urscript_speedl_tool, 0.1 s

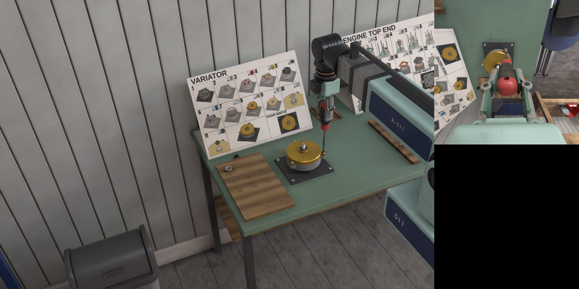R 244 902 1264, 0 100 0, 37 0 -93, 31. Base. Camera 1120, -7 62 78, 99 11 0

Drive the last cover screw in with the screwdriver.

speedl(in_tool([-0.008, 0.000, 0.000, -0.01, 0.01, 2.21]), a=5)
rq_move(195)
set_base([0.000, 0.000, 0.00])
